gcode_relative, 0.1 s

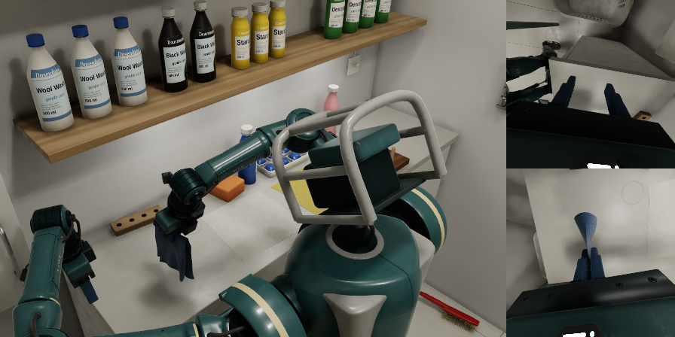R 448 133 164, 38 3 -92, 8 -100 0, 4. L 460 359 133, 0 -12 -99, 100 -3 0, 54. Base. Camera -303 526 916, 63 -54 -56, -65 -76 0

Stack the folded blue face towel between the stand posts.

T1 G91 G1 X0.0 Y0.0 Z0.0 A0.0 B0.0 C0.0 S0.0
M100 (base) -0.5 -8.0 0.0
